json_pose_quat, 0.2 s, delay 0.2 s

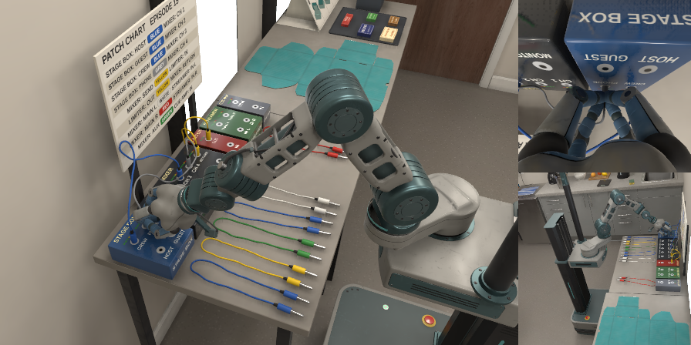R 693 261 937, 73 -3 -68, 48 73 49, 4, tips 0 -8 156, 8 0 157, 0 15 158, -15 0 157. Base. Camera 215 845 1758, 24 -69 -68, -94 -35 2
{"arm": {"position": [0.693, 0.261, 0.937], "rotation": [0.377, 0.345, 0.849, 0.134], "gripper": 0.004, "thumb": [0.000, -0.008, 0.156], "index": [0.008, 0.000, 0.157], "middle": [0.000, 0.015, 0.158], "ring": [-0.015, 0.000, 0.157]}, "base": [0.000, 0.000, 0.000]}

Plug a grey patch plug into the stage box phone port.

{"arm": {"position": [0.693, 0.259, 0.935], "rotation": [0.373, 0.345, 0.851, 0.130], "gripper": 0.000, "thumb": [0.000, -0.006, 0.155], "index": [0.001, 0.000, 0.153], "middle": [0.000, 0.006, 0.154], "ring": [-0.007, 0.000, 0.153]}}
